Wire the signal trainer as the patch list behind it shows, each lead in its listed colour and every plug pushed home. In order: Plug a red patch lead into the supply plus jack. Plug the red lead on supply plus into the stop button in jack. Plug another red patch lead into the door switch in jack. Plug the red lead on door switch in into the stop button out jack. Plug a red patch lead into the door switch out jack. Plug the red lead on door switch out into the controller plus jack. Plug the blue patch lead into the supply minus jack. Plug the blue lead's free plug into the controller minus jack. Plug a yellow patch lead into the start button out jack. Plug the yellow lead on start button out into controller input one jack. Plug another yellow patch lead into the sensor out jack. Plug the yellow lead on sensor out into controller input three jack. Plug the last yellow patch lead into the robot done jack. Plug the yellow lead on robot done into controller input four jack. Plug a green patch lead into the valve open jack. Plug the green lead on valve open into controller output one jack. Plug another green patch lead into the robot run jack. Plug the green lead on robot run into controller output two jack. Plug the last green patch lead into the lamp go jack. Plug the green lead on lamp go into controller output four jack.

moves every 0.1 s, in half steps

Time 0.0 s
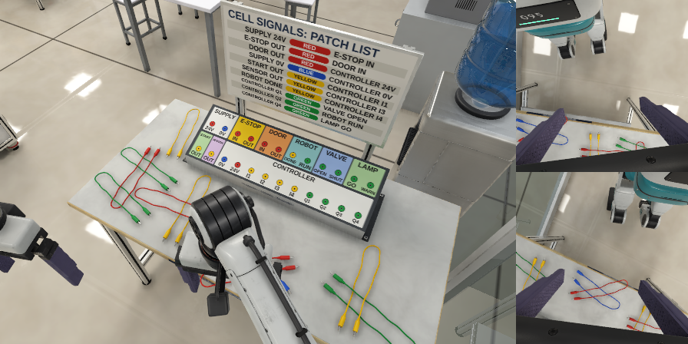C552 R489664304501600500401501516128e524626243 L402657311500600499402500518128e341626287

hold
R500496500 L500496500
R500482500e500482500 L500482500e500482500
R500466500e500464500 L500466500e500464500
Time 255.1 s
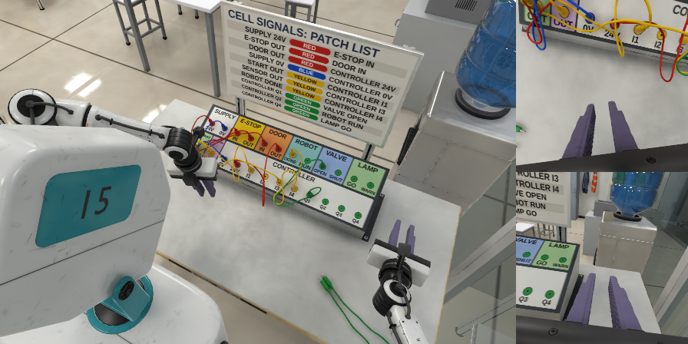C552 R602709364543534583589498455023e572664235 L463721399513598512598489487024e384629386

L428506502457468508500e445534507
L429504501457466503500e442536504
L433506504459466498500e436544502
L433508509459466494500e428558500
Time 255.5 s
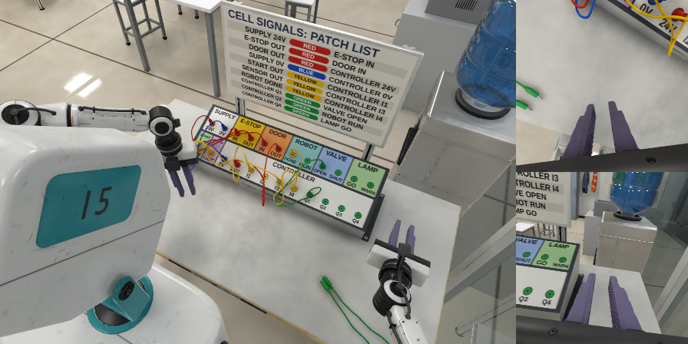C552 R602709364543534583589498455023e572664235 L448722400514597483598489516024e371638387

L431508510460466491500e428560493
L428510509461466488500e430552485
L429510506461466488500e431550478
L427512505461464488500e433552473
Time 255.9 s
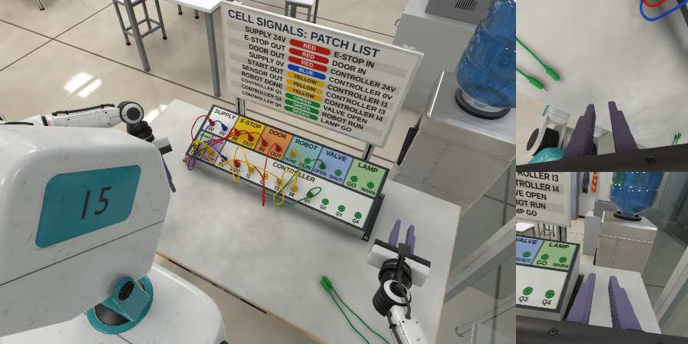C552 R602709364543534583589498455023e572664235 L432724402530586460589489545024e355650384

L425520506463462489500e438552470
L422530505467462492500e446540468
L421540503472468494500e452534466
L423548502480474496500e462534472
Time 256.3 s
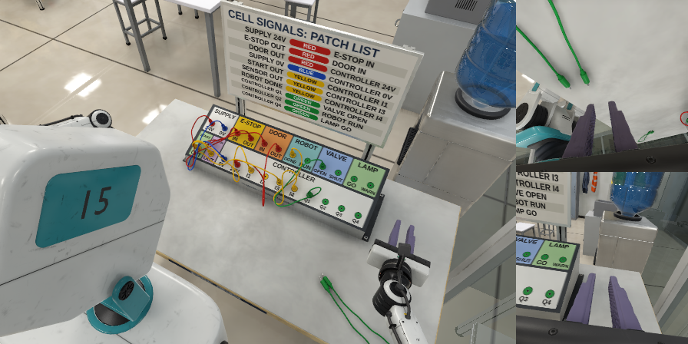C552 R602709364543534583589498455023e572664235 L414731404548573451573497568024e342660377

L445552498488486499500e475528481
L473548495
L492530497501498502500
hold
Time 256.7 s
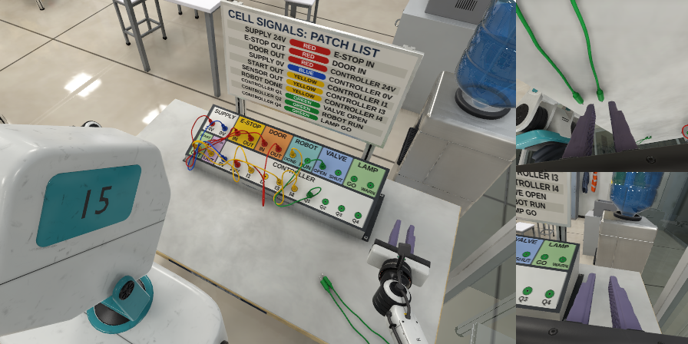C552 R602709364543534583589498455023e572664235 L408739403551571452570499572024e339664374

hold
L500500500
L502504499
L507518492499500498500
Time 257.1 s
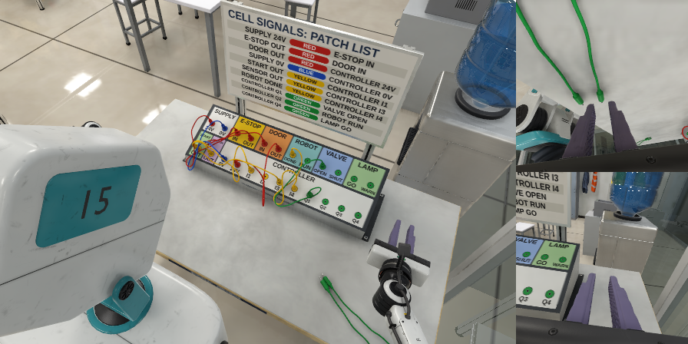C552 R602709364543534583589498455023e572664235 L408740403551572452569499572024e339664374

L513532487
L510536488
L504530496
L500516500
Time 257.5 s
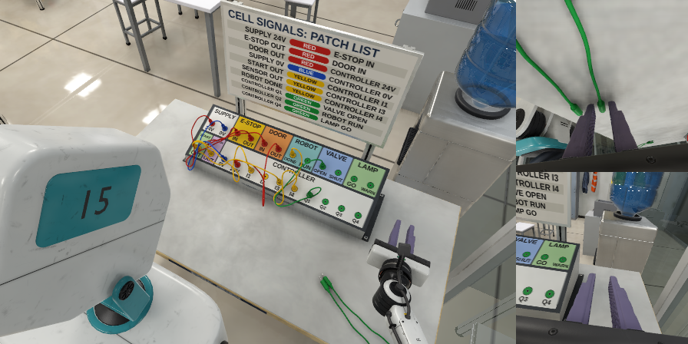C552 R602709364543534583589498455023e572664235 L410747401551571451570499572024e340666375

L500504500
hold
hold
L500500500500500500477
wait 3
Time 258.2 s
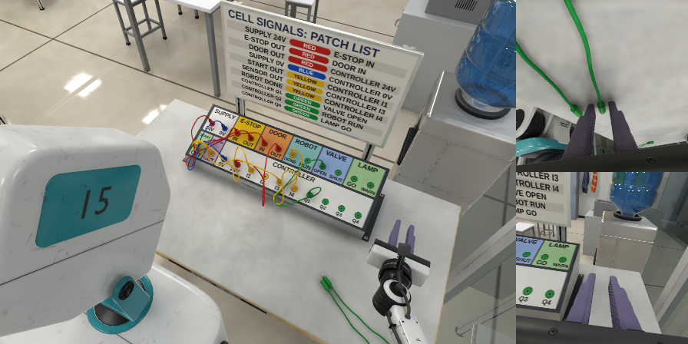C552 R602709364543534583589498455023e572664235 L410747401551571452570499572022e340666376

hold
hold
L500496500
L510472502
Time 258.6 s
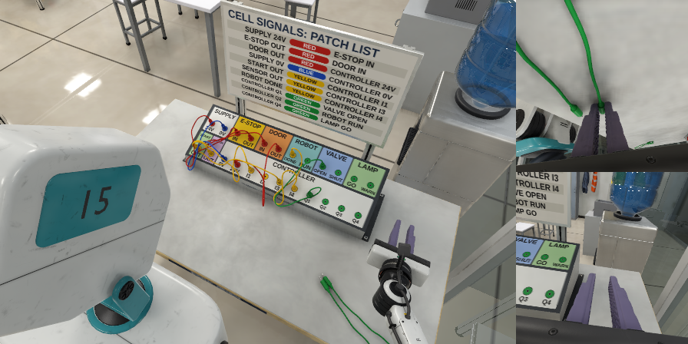C552 R602709364543534583589498455023e572664235 L410747401551571451570499572011e340666375

L522444505
L544426507507504501500
L567420509516510501500e513468509
L583428510527516500500e526466521
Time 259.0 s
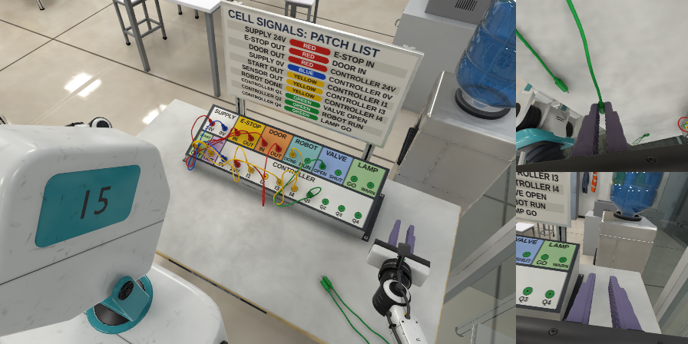C552 R602709364543534583589498455023e572664235 L420732402549574454572495569011e341662376

L590442511538520501500e531466523
L588452510545524500500
L584456512547526501500
L582458513547524501500
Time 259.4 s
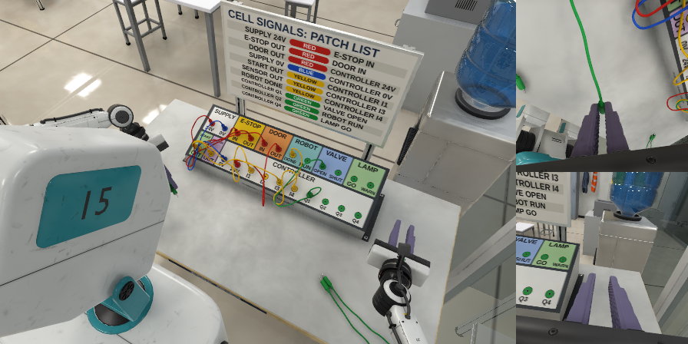C552 R602709364543534583589498455023e572664235 L439720404541587473583477550010e349654381

L583458515549524500500
L586462516549526500500e553458521
L588466515547526501500e563452520
L589468514547526501500e566454516
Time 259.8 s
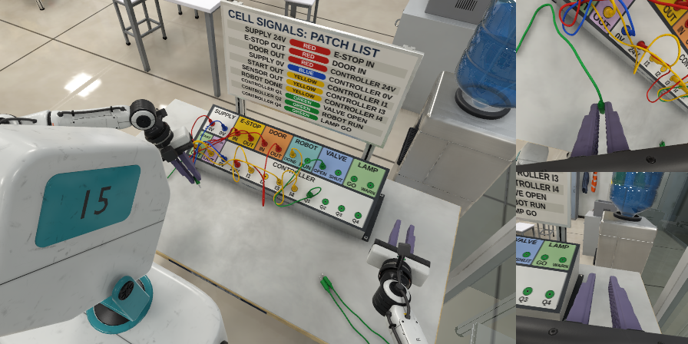C552 R602709364543534583589498455023e572664235 L458712407537593499591464522011e361645386

L591468513549526500500e569458513
L591470513549526500500e572460509
L588472517549524500500
L587474517549524500500
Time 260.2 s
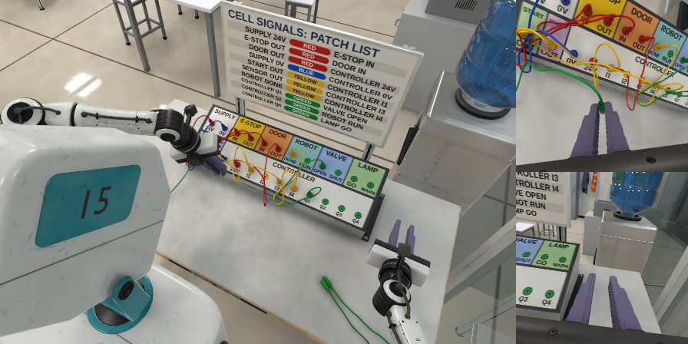C552 R602709364543534583589498455023e572664235 L478705410538589526593464489011e378636388

L585472518549526500500
L587472517549526500500
L589474514549526500500e576480491
L590478516549526500500e577486489
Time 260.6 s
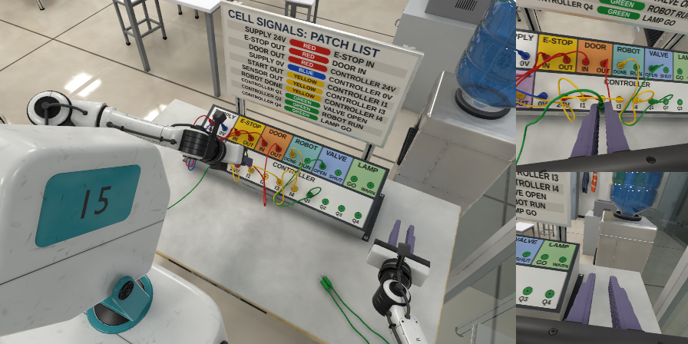C552 R602709364543534583589498455023e572664235 L497700412545575548588474459011e395631387

L590478520549526500500e575496490
L591480522547526501500e575504490
L593480521547526501500
L598484523547524501500
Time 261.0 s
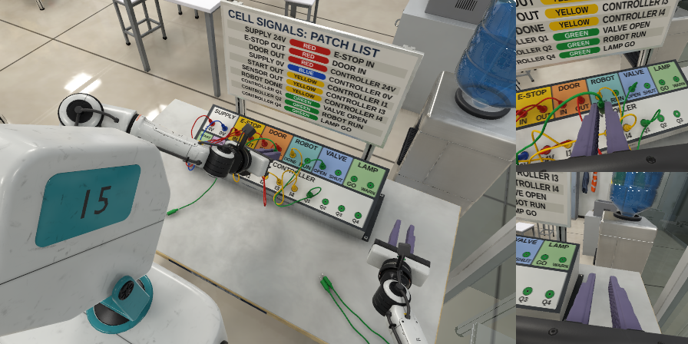C552 R602709364543534583589498455023e572664235 L518696416555555562577495436011e411631385

L603494527545522500500
L590512534533516499500
L570534539520510499500
L544564539
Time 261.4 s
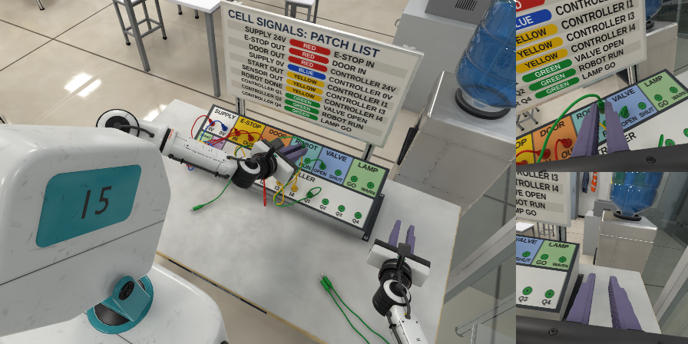C552 R602709364543534583589498454023e572664235 L538698423563540567568513428011e427641382

L524586535504502498500
L511582530
L503564525
L499534516
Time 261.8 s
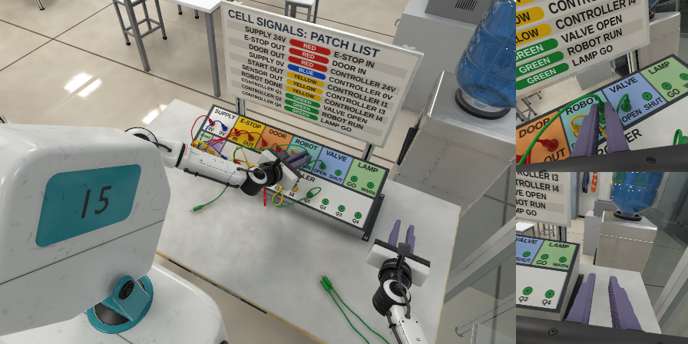C552 R602709364543534583589498455023e572664235 L542714429564538567567513427011e432654383

L496512506
hold
hold
hold
hold
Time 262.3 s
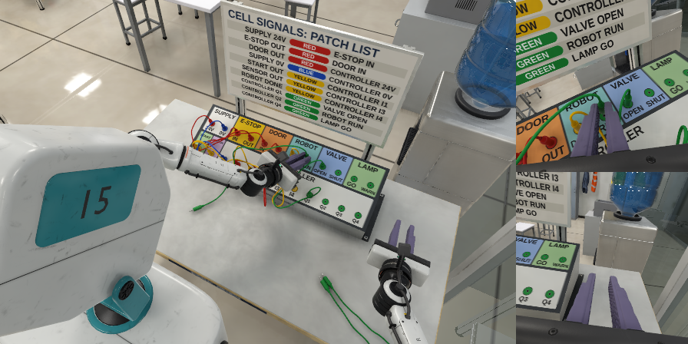C552 R602709364543534583589498455023e572664235 L542716429564538567568513428011e432655383

L501504502
L502508504
L504510503
L504512503
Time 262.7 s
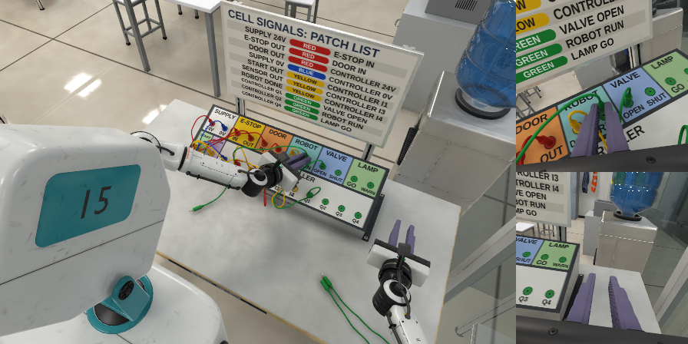C552 R602709364543534583589498455023e572664235 L542717430564538567568513428011e432657383

L503514505
L503514505
L503512505
hold
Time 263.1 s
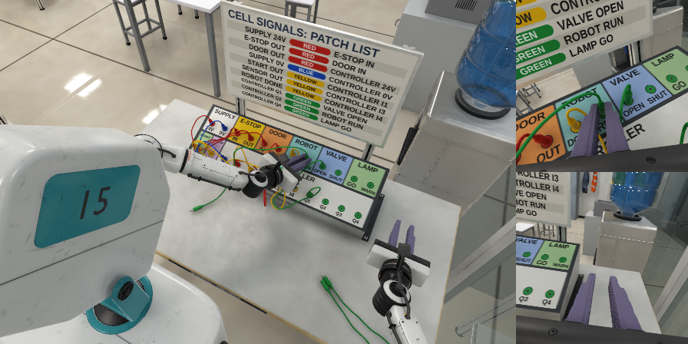C552 R602709364543534583589498455023e572664235 L542719430564538567568513428011e433659383

hold
hold
L501514506
L503524510
L505538515
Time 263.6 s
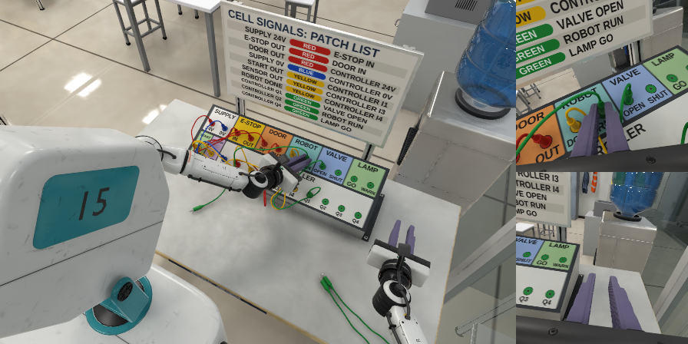C552 R602709363543534583589498455023e572664235 L543720431565537567568513428011e433660383

L505550520
L504546518
L503542516
L499524507493498508500e497500499
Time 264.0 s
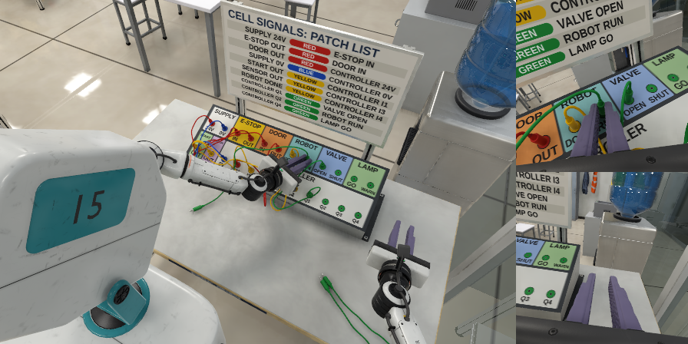C552 R602708363543534584589498455023e572663235 L543721431565534568568513428011e434663382

L496504502e493488504
L497500499e496490502
L498498501
hold
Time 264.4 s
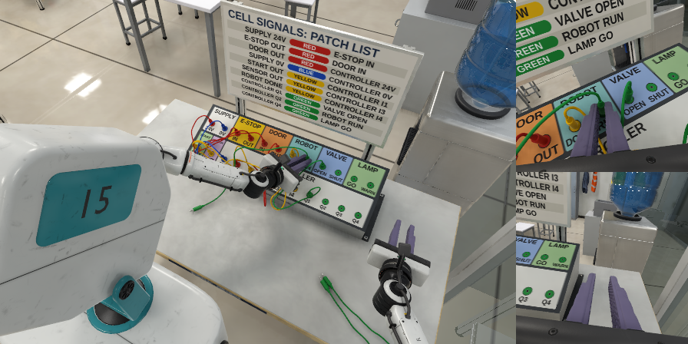C552 R602709364543534583589498455023e572664235 L543721431564538567568513428011e433662383

hold
L498498501500500500514
L498498501500500500512
hold
hold
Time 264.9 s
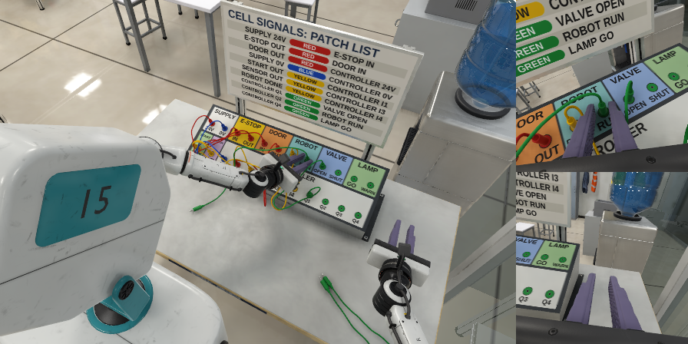C552 R602709364543534583589498455023e572663235 L543721431564538567568513428025e432661383

L497498495
L480488478
L462476459
L440464442499500503500
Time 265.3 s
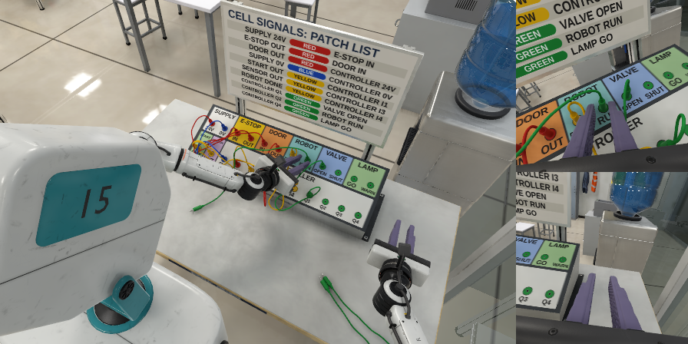C552 R602709364543534583589498455023e572663235 L538718427564538567568513427023e428658385

L426460436495500507500
L412474448484500521500
L402494464473500536500
L406508473467502541500
